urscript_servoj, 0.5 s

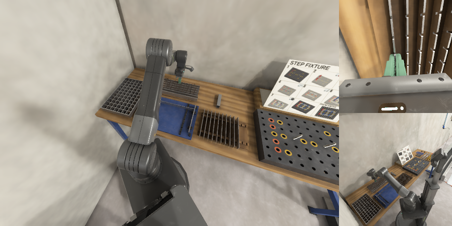R joints 44 68 43 0 69 96, 522 -530 18, 0 0 -100, -64 76 0, 2. Torso joints 480. Base. Head -32 54. Camera -106 -41 659, 50 -30 -81, -52 -85 0
servoj([0.7610, 1.1838, 0.7488, 0.0002, 1.2105, 1.6799])
rq_move(249)
set_torso([0.480])
set_base([0.000, 0.000, 0.0000])
set_head([-0.5510, 0.9477])

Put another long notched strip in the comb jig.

servoj([0.7619, 1.1501, 0.7435, 0.0000, 1.2488, 1.6791])
rq_move(255)
